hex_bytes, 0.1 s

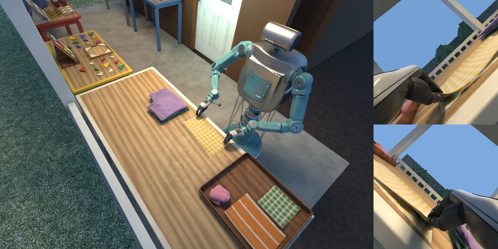R 138 1140 1040, -43 79 -44, -56 -61 -56, 0, tips 14 39 125, 23 49 125, 4 48 125. L 321 1139 788, -54 79 -29, 69 61 38, 0, tips 14 -39 125, 21 -49 125, 4 -48 126. Base. Camera 1970, 3 77 64, 100 -4 0

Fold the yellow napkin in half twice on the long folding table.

7F97DD800800800800FFF80080080080080080080080080080081380B800800800FFF800800800800800800800800800800800800
